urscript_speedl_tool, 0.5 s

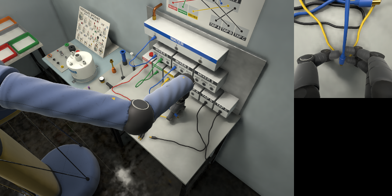R 98 1152 727, -13 98 12, 58 -2 81, 10, tips 0 -19 159, 15 10 160, -15 17 159. Base. Camera 1961, -5 80 60, 100 6 0

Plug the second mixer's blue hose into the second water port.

speedl(in_tool([-0.001, 0.000, -0.001, 0.00, 0.00, 0.00]), a=5)
rq_move(246)
set_thumb([0.000, 0.009, -0.002])
set_index([0.000, -0.004, -0.002])
set_middle([0.000, -0.004, -0.001])
set_base([0.000, 0.000, 0.000])
